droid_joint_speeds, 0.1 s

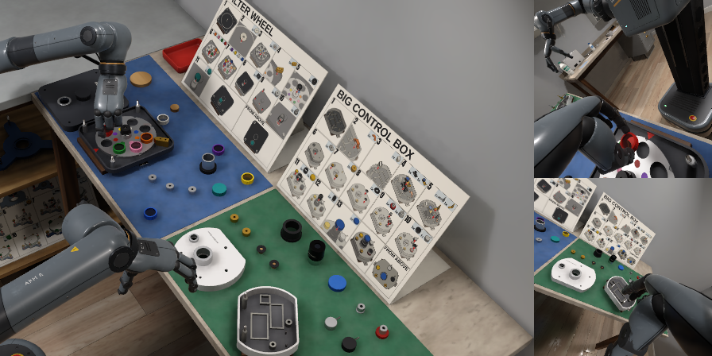R joints 72 121 -59 120 -77 59 -156, 465 -317 1073, 0 0 -100, 100 0 0, 96, tips 17 -13 122, 29 106 123, 6 107 125, -18 107 121. L joints 33 64 -13 107 112 -101 -63, 486 254 947, 1 0 -100, 31 95 0, 12, tips 16 -26 123, 25 -64 125, 6 -45 63, -14 -42 57. Torso joints 579. Base. Camera 291 -1117 2180, 30 64 -71, 93 -35 8

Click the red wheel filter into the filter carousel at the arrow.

[0.00, 0.00, 0.00, 0.00, 0.00, 0.00, 0.00, 0.00, 0.000, 0.000, 0.000, 0.000, 0.000, 0.000, 0.000, 0.000, 0.000, 0.000, 0.000, 0.000, -0.08, -0.05, -0.07, -0.06, -0.12, 0.06, -0.14, 1.00, 0.000, 0.000, 0.000, 0.000, 0.000, 0.000, 0.000, 0.000, 0.000, 0.000, 0.000, 0.000, 0.000, 0.000, 0.000, 0.00]
